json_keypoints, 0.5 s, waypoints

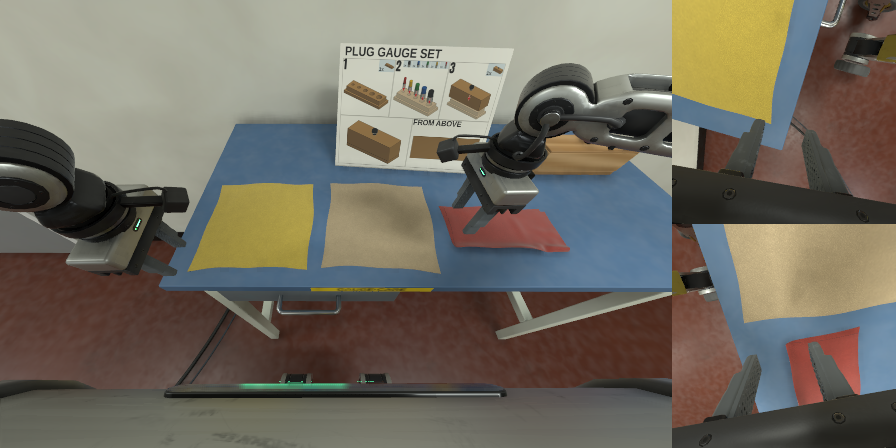R 372 -244 984, 0 0 -100, 100 2 0, 50. L 288 275 981, 11 0 -99, -99 -2 -11, 40. Base. Head 0 54. Camera 112 0 1318, 58 0 -81, 0 -100 0
{"right": {"points": [371.1, -244.4, 1103.9, 336.3, -245.2, 983.8, 406.7, -243.7, 984.0]}, "left": {"points": [275.2, 274.5, 1100.6, 258.2, 274.3, 978.1, 317.9, 275.7, 984.5]}, "base": [0.0, 0.0, 0.000], "head": [-0.002, 0.949]}

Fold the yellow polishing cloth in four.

{"right": {"points": [397.0, -145.1, 1091.0, 362.2, -145.9, 970.9, 432.5, -144.4, 971.1]}, "left": {"points": [330.1, 279.6, 1082.5, 307.2, 279.7, 960.5, 371.1, 280.6, 965.3]}, "head": [-0.005, 0.948]}
